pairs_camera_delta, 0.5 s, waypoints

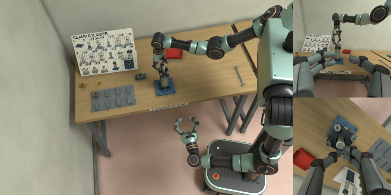R 85 -191 1641, 9 54 84, -72 62 -32, 1, tips 0 -10 146, 12 9 147, -12 9 147. L 202 109 1387, -17 -87 46, 98 -19 1, 29, tips 0 24 129, 12 -23 131, -12 -23 131. Base. Camera 2317, -9 -54 -84

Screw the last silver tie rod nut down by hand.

R: position x=+0 y=+2 z=-1 rotation rx=+3.5 ry=+21.6 rz=+33.0 grip=-1 thumb thumb_x=+0 thumb_y=+5 thumb_z=-2 index index_x=+0 index_y=-3 index_z=-1 middle middle_x=+0 middle_y=-4 middle_z=-2 | L: position x=+0 y=+0 z=+0 grip=-1 thumb thumb_x=+0 thumb_y=+0 thumb_z=+0 index index_x=+0 index_y=+1 index_z=+0 middle middle_x=+0 middle_y=+0 middle_z=+0 | base forward=+0 left=+0 turn_left=+0.0
